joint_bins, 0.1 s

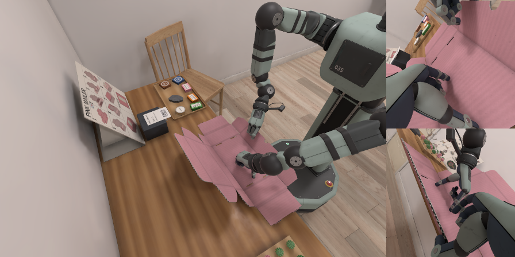R joints 115 6 7 120 -38 45 -59, 473 -52 837, 28 21 -93, 76 55 35, 30, tips 14 9 92, 13 67 91, 5 37 62, -9 34 55. L joints 97 10 36 58 -1 -40 -89, 582 38 811, 1 -1 -100, -9 100 -1, 60, tips 13 11 103, 13 -86 105, 5 -37 63, -8 -34 56. Torso joints 705. Base. Camera 907 317 1528, -25 -60 -76, -89 45 -6

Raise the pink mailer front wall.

136 121 132 116 150 103 153 88 128 128 128 128 128 128 128 128 128 128 128 128 128 128 128 128 128 128 128 143 128 127 128 128 128 128 128 128 128 128 128 128 128 128 128 128
